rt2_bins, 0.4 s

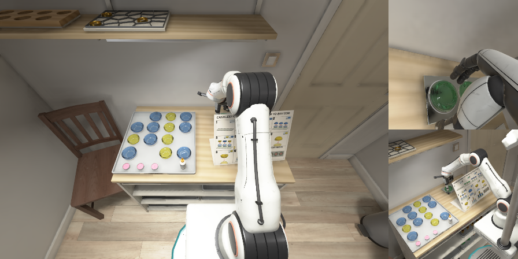R 769 -33 86, -5 -7 -100, 83 -57 0, 101, tips 21 5 177, 33 128 178, 9 128 178, -14 58 93, -30 55 84. Base. Head 0 50. Camera 19 156 828, 64 0 -77, 0 -100 0

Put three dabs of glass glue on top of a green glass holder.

0 87 186 156 97 157 149 66 128 128 128 128 128 128 128 128 128 128 128 128 128 128 128 128 128 128 128 128
